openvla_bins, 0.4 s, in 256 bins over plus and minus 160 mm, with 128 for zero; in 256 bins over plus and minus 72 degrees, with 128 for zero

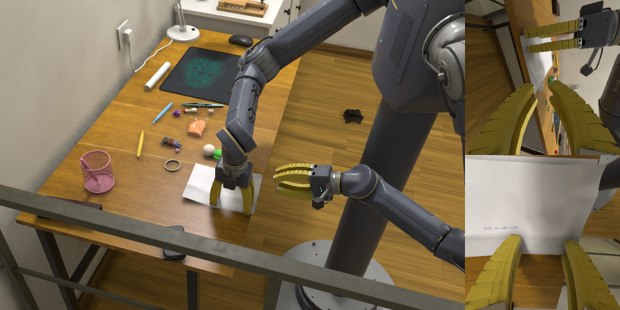R -3 137 1249, -5 73 68, 96 23 -17, 76. L 130 75 1266, -92 -1 39, -24 -79 -57, 24. Camera 953, 5 -73 -68

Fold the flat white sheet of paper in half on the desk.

129 117 119 128 128 128 182 127 133 128 144 124 120 149
